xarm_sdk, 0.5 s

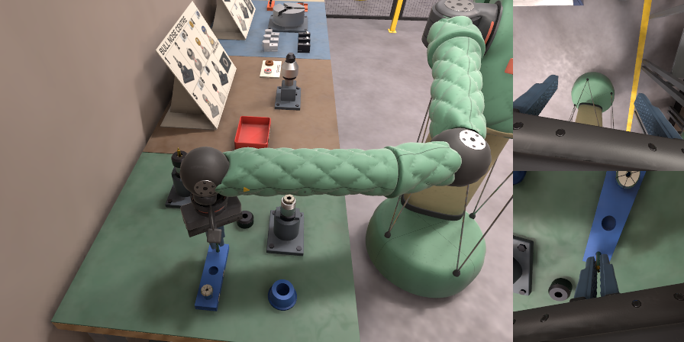R 869 -659 53, 0 0 -100, 70 -72 0, 7. L 636 77 278, 0 0 -100, 0 -100 0, 110. Camera 1250 -420 677, -68 -26 -69, -35 94 -1
right.set_servo_cartesian([869.0, -658.9, 53.3, -179.8, 0.1, 44.1])
right.set_gripper_position(52)
left.set_servo_cartesian([635.9, 76.6, 278.5, -179.9, 0.1, 0.0])
left.set_gripper_position(850)

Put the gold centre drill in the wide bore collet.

right.set_servo_cartesian([868.9, -659.2, 60.6, -179.8, 0.1, 44.1])
right.set_gripper_position(0)
left.set_servo_cartesian([636.1, 76.6, 278.4, -179.9, 0.1, 0.0])
